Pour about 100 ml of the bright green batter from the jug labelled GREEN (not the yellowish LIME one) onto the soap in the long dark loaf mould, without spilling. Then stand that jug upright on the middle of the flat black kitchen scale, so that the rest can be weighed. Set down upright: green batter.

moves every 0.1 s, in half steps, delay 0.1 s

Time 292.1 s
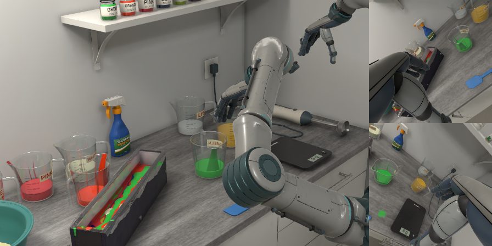C522 R596613634501600500435501576093t515490622i521603619m504605623r487605619l472601598e678592567 L533631558500600501564501423093t515510622i521397619m504395623r487394619l472398598e526618461

hold
L499500502
L494498508503500502500
L486496517507498505500
L478492528510496507500
L470490540514496507500
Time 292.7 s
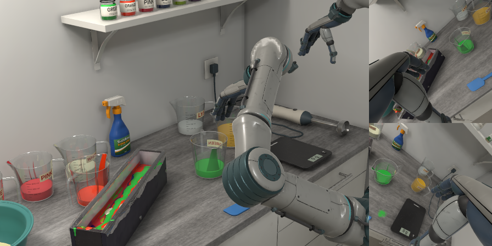C522 R596613634501600500435501576093t515490622i521603619m504605623r487605619l472601598e678592567 L531630560498600503564504424093t515510622i521397619m504395623r487394619l472398598e526618462

L460486550519496511500
L455484559521496515500
L449482567526496515500
L445478576529498518500
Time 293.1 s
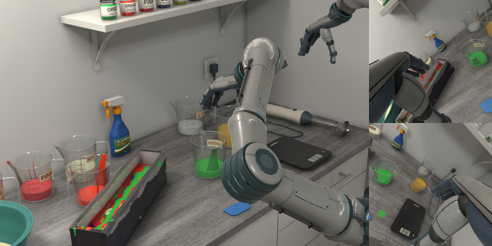C522 R596613634501600500435501576093t515490622i521603619m504605623r487605619l472601598e678592566 L523627571490598516566518427093t515510622i521397619m504395623r487394619l472398598e525618466

L443476582532500520500
L447476587534502521500
L451476592536506522500
L457478594536512522500
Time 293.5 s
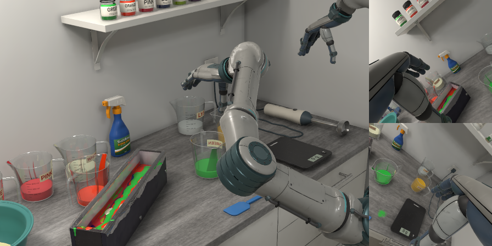C522 R596613634501600500435500576093t515490622i521603619m504605623r487605619l472601598e678592566 L510621590477590537562543434093t515510622i521397619m504395623r487394619l472398598e524618473

L464484594535516524500e493512541
L476490595532520524500e494512544
L490496592530526523500e493518546
L500498588528532527500e493524546
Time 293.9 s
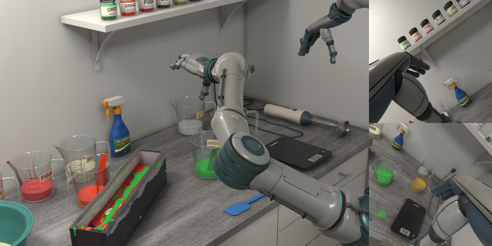C522 R596613634501600500435501576093t515490622i521603619m504605623r487605619l472601598e678592566 L502617611468573560545567441093t515510622i521397619m504395623r487394619l472398598e522620483

L512496581524536531500e494524547
L523492572519538535500e497522547
L530494562514540539500e500524546
L536502554508542542500e502524543
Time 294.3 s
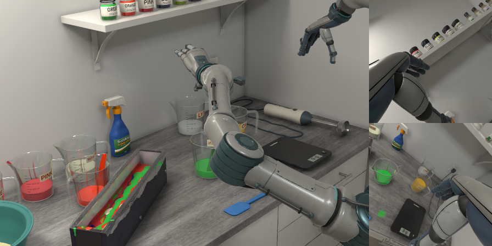C522 R596613634501600500435501576093t515490622i521603619m504605623r487605619l472601598e678591566 L504615630472555579513583446093t515510622i521397619m504395623r487394619l472398598e522624494

L537518545499540543500
L533540537490538542500
L528560529484536540500e504526539
L521576522477532537500e504528539
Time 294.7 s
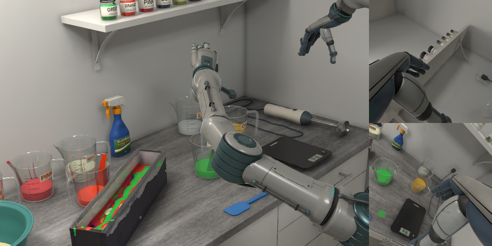C522 R596613634501600500435501576093t515490622i521603619m504605623r487605619l472601598e678592567 L512618640480548586470580448093t515510622i521397619m504395623r487394619l472398598e523629503

L510588514472526534500e507526536
L501596506466522532500e509522533
L494594498463518528500e510520531
L487594491465514527500e508520527
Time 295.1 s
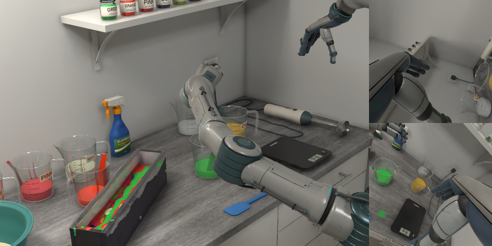C522 R596613635501600500435501576093t515490622i521603619m504605623r487605619l472601598e678592567 L515638644483560578440556443093t515510622i521397619m504395623r487394619l472398598e524634511

L481588485465510522500e507518522
L480576484468508519500e510514521
L478568482471506517500e508514520
L481558482476502513500e504512515
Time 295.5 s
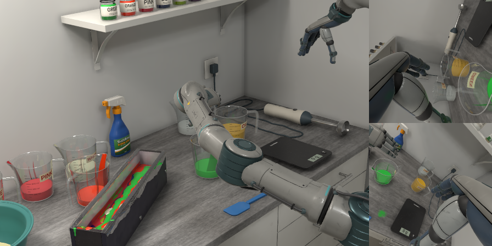C522 R596613634501600500435501576093t515490622i521603619m504605623r487605619l472601598e678591567 L511658640477575562427529438093t515510622i521397619m504395623r487394619l472398598e526638516

L483544483480500511500e502508511
L487530486484500509500e503504509
L491518492489500505500e503504509
hold
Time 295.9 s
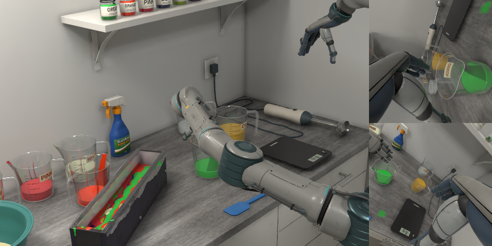C522 R596613634501600500435501576093t515490622i521603619m504605623r487605619l472601598e678592567 L507668637471582550424513436093t515510622i521397619m504395623r487394619l472398598e526641519

hold
hold
L499506502t500492500i500507502m500508500r500508500l500506503
L497516505t500488500i500511503m500512500r500512500l500508504
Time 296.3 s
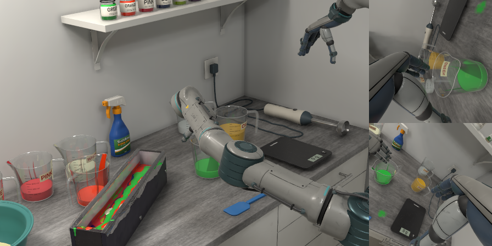C522 R596613634501600500435501576093t515490622i521603619m504605623r487605619l472601598e678592567 L506669636471582548424511436093t515510622i521397619m504395623r487395619l472399598e527641519

L494528508500502500500t500489500m500512500r500511500l500508504
L493538510t500489500i500508502m500512500r500510500l500506503
L493546514500502500500t500488500i500512501m500512500r500511500l500506503
L493552514t500490500i500517501m500512500r500511500l501509503
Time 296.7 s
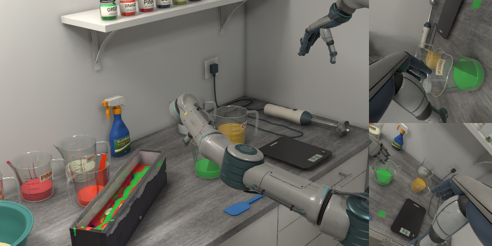C522 R596613634501600500435501576093t515490622i521603619m504605623r487605619l472601598e678592567 L505676638471582549424511436071t515495622i521409622m504411623r488409620l472408603e527644521

L491550513t500492500m500512500r500510500l501510503
L492544512t500494500i500510500m500511500r500511500l500511503
L494534508500502500500t500495500m500505500r500505500l500510502
L495526507t500495500i500503500m500504500r500506500l500505501
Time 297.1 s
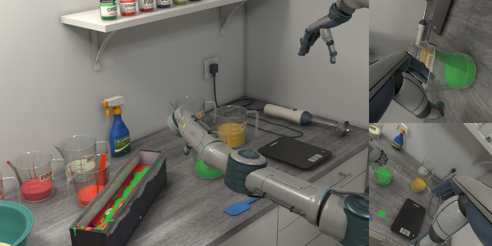C522 R596613634501600500435501576093t515490622i521603619m504605623r487605619l472601598e678592566 L503687641472583549423511437044t515485622i521425623m504425623r488423620l472420607e530650526

L497518505t500493500l500503500
L498512503t500496498i500505499m500504499
Lt500499500i500501500m500501500l500501500
Lt500494499i500503500m500501500
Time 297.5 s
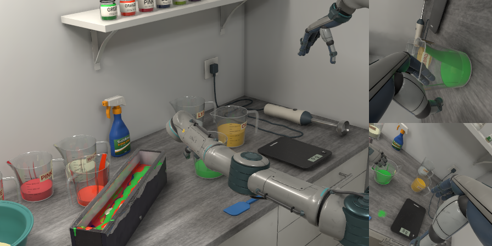C522 R596613634501600500435501576093t515490622i521603619m504605623r487605619l472601598e678592567 L503690642472583549423511437034t515479621i521429623m504429623r488427620l472425607e533653529

Lt501484497i500508499m500504499r500507500l500507501
Lt500496500i500504500m500505500r500506500l500509500
Lt500498501i500503500r500506500l500506500
Lt499501502i500501501m500503501r500507500l500497500
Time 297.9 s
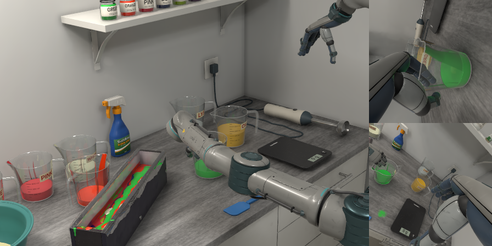C522 R596613634501600500435501576093t515490622i521603619m504605623r487605619l472601598e678592567 L503690642472583549423511437021t516470621i521434623m504433622r488432620l472432608e533653529

Li500503500m500504500
Lt500496500i500504500m500505500
Lt500495500i500505499m500505500r500500499
Lt500495500m500505500l500498500
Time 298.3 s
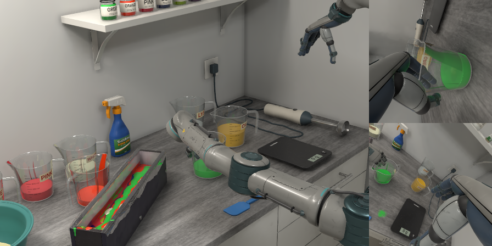C522 R596613634501600500435501576093t515490622i521603619m504605623r487605619l472601598e678592567 L503690642472583549423511437016t515469622i521437623m504437623r488438620l472427608e533653529

Lt500496500i500503499m500505500
Lt500496500i500501500m500505500
Lt500496500i500499500m500505500
Lt500496500i500499500m500500499
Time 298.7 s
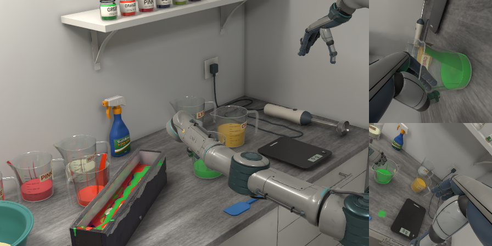C522 R596613634501600500435501576093t515490622i521603619m504605623r487605619l472601598e678592567 L503690642472583549423511437007t515464622i521441622m504443623r488437619l472425608e533653529

Lt500496500i500501500m500499500
Lt500501500i500500501
hold
Li500502500
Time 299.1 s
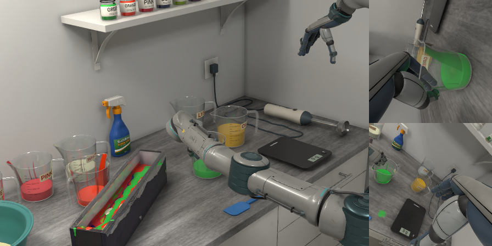C522 R596613634501600500435501576093t515490622i521603619m504605623r487605619l472601598e678592567 L502690642472583549423511437005t515462622i521440622m504442623r488437619l472425608e533653529

Li500504499
Li500505499
Li500504499
hold
Lt500497499i500501500m500502499
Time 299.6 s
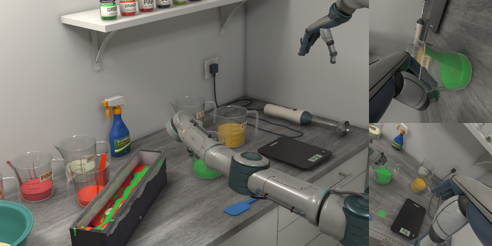C522 R596613634501600500435501576093t515490622i521603619m504605623r487605619l472601598e678592567 L502690642472583549423511437004t515463622i521445621m504442623r488437619l472425608e533653529

Lt502484493i499507497m500506497r500501500
Lt504473486i499514495m500509496r500503499l500501500
Lt505469482i499517493m501510496r500504499
Lt504471483i499517493m501510496l500502500
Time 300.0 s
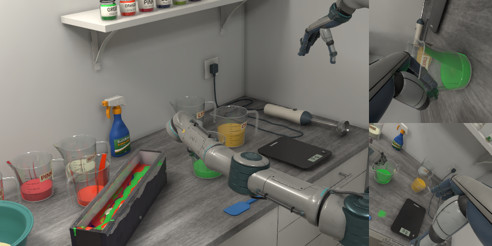C522 R596613634501600500435501576093t515490622i521603619m504605623r487605619l472601598e678592567 L502690642472583549423511437000t516459621i521446621m504444622r487438619l473426608e533653529

Lt504471483i499518492m501511495l500503500
Lm500510495l500503500
Ll500503500
Ll500503500
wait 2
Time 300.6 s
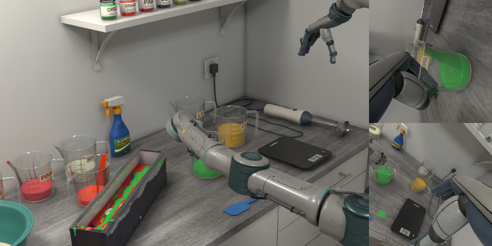C522 R596613634501600500435501576093t515490622i521603619m504605623r487605619l472601598e678592567 L502690642472583549423511437000t515459621i521447621m504445622r487439619l473431608e533653529

L501496498500498500500l500502500
L502490497
L503478492500496500500
L504466488500492500500r501503499l500502500
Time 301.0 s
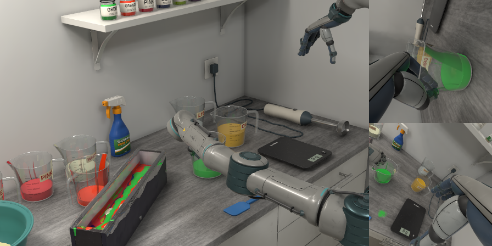C522 R596613635501600500435501576093t515490622i521603619m504605623r487605619l472601598e678592567 L503689641471583548423511436000t515459621i521447621m504445622r487439619l473433608e532652528

L506454480500486500500
L511444474501482498500
L511436466503476499500
L512436462501472498500
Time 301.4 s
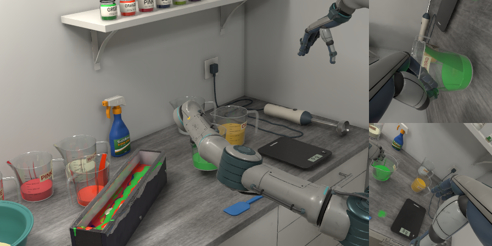C522 R596613635501600500435501576093t515490622i521603619m504605623r487605619l472601598e678592567 L504679637465583545432510428000t515459621i521447621m504445623r488439619l473434608e526643519

L512432457501468498500e494428445
L511430456501466498500
L507432454501464498500
L506438453500464500500
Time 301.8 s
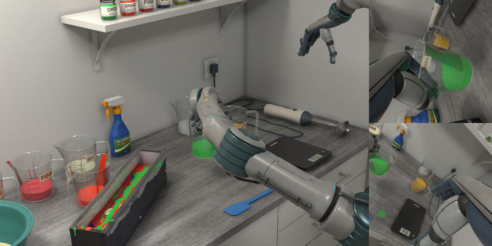C522 R596613635501600500435501576093t515490622i521603619m504605623r487605619l472601598e678592567 L506664627456582535452511413000t515459621i521447621m504445623r488439619l473434608e525627506

L498446450500464500500
L489452446502464501500
L478462441502464501500
L469470435502462501500e536450462
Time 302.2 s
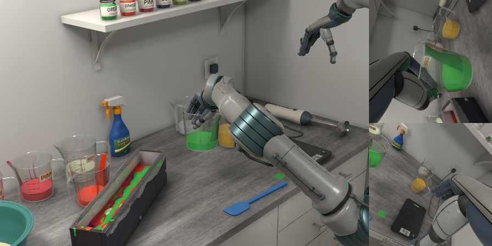C522 R596613635501600500435501576093t515490622i521603619m504605623r487605619l472601598e678592567 L504654615447582523476511403000t515459621i521447621m504445623r488439619l473434608e532611497

L463478433501462503500e535458466
L461482434502462504500e539460471
L461484437501464506500e540462477
L462484439501464506500e542468485
